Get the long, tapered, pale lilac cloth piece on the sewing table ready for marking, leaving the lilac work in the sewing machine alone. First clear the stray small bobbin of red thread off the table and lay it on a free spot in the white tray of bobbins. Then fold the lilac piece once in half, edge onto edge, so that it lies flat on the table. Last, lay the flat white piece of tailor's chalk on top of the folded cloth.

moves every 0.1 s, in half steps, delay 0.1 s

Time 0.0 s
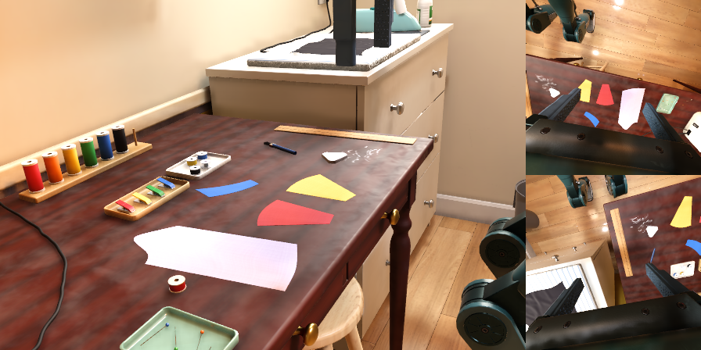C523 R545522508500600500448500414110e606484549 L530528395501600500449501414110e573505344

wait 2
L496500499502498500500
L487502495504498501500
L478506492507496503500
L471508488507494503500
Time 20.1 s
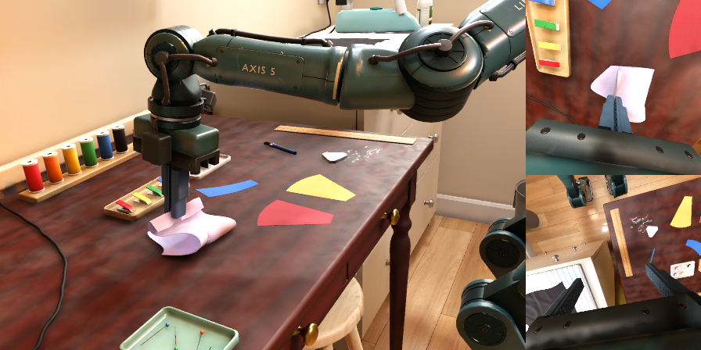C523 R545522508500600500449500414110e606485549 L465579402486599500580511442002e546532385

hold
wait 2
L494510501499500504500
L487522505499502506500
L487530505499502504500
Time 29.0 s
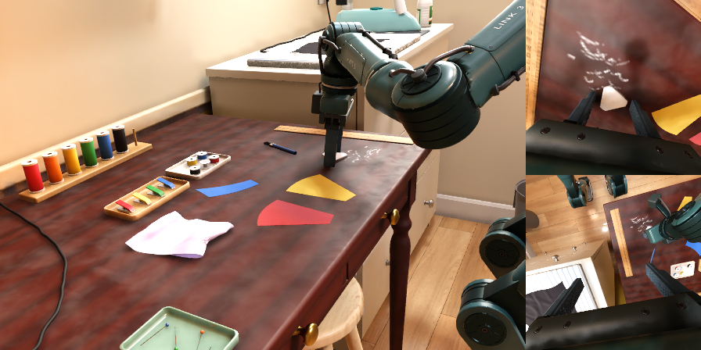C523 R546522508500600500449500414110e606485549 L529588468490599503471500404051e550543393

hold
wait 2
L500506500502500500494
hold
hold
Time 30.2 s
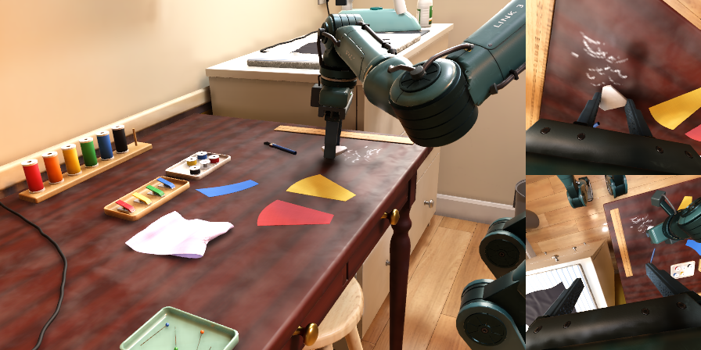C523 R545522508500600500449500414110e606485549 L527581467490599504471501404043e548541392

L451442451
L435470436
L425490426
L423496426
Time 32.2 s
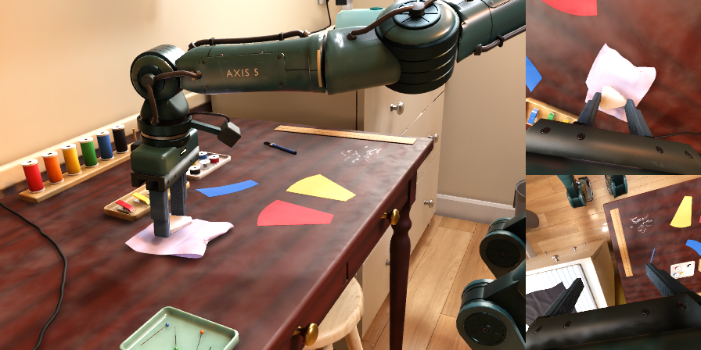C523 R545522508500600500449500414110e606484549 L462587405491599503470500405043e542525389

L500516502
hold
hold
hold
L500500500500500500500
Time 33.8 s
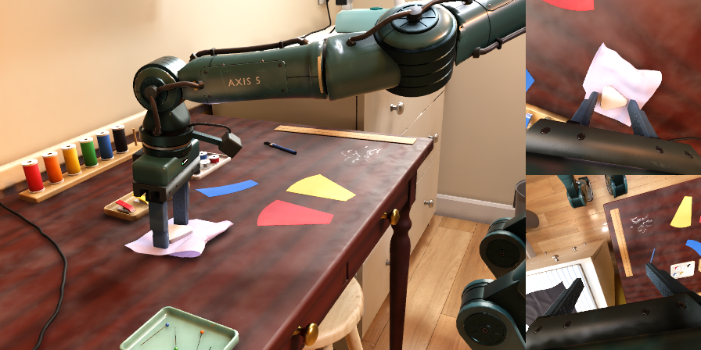C523 R545522508500600500449500414110e606485549 L462588405490599503470500405054e542525389

L506434501
L515416503502500500526
L531408502
L546410503500500498500
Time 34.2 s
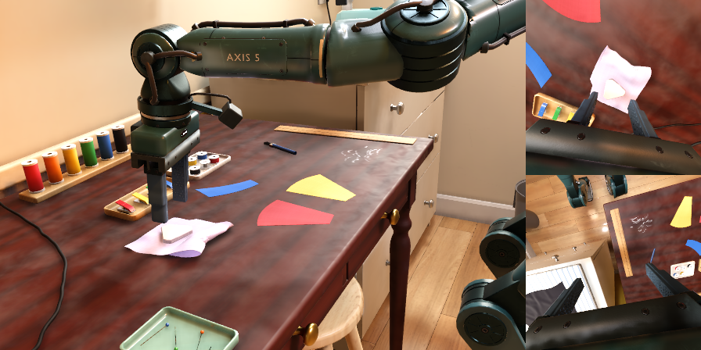C523 R545522508500600500449500414110e606485549 L465573405490599504470500404059e544522381

L558422502
L560434504
L554448503
L544458503
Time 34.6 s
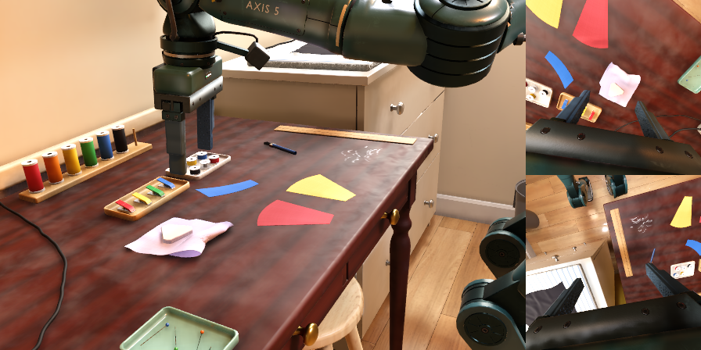C523 R545522508500600500449500414110e606485549 L476557405490599503471500404080e549519370

L531470504
L521480502
L511490502
hold
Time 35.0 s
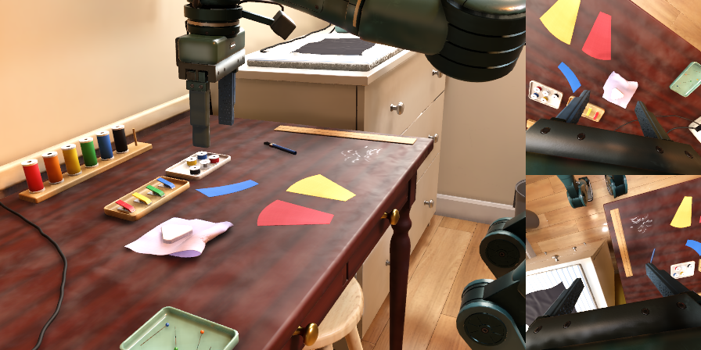C523 R545522508500600500449500414110e606485549 L482552406490599503471500404080e550517367

hold
L500502500
hold
hold
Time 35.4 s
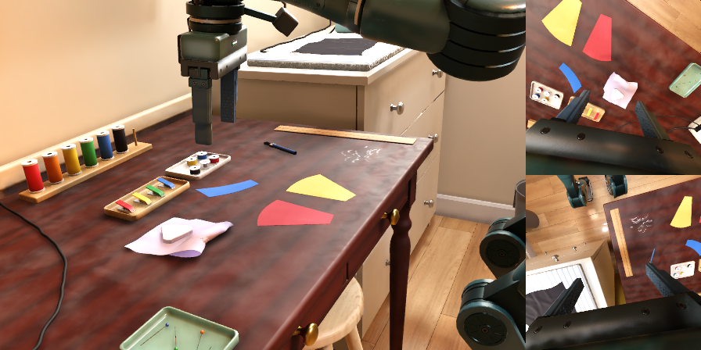C523 R545522508500600500449500414110e606485549 L482551406491600503471500404080e550517367

hold
hold
hold
hold
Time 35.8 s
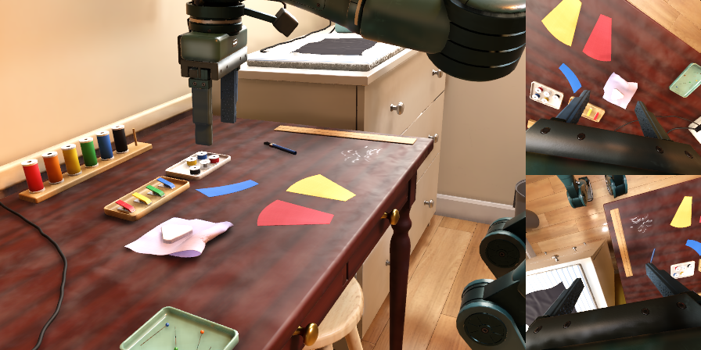C523 R545522508500600500449500414110e606485549 L482552406491600503471500404080e550517367

done
